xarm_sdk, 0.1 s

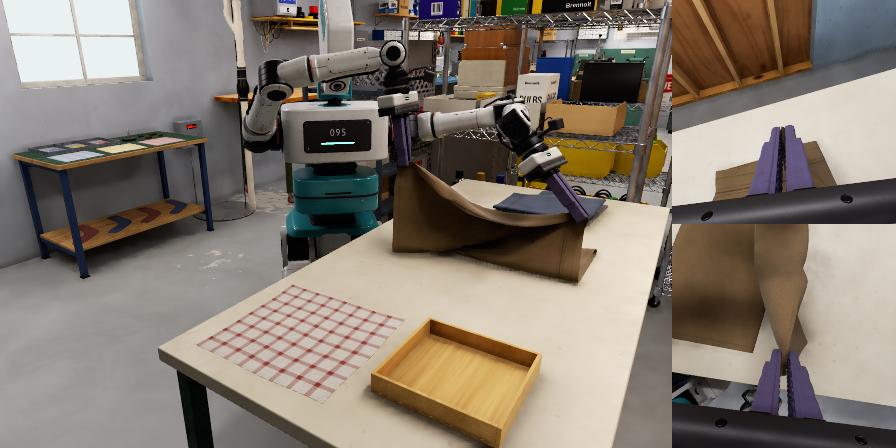R 399 143 234, 10 12 -99, 75 -66 0, 9. L 621 494 144, 55 43 -71, 62 -79 0, 5. Base. Camera 1573 -160 499, -94 10 -34, 11 99 -2
right.set_servo_cartesian([399.3, 142.8, 233.5, -179.9, -9.1, 48.8])
right.set_gripper_position(59)
left.set_servo_cartesian([621.1, 494.2, 143.6, 179.9, -44.7, 38.0])
left.set_gripper_position(34)
base.move(0.0, 0.0, 0.0)

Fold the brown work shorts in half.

right.set_servo_cartesian([403.2, 131.7, 234.3, -180.0, -8.9, 47.3])
right.set_gripper_position(1)
left.set_servo_cartesian([634.9, 475.6, 144.7, 180.0, -44.7, 36.5])
left.set_gripper_position(0)
base.move(0.0, 0.0, 1.6)
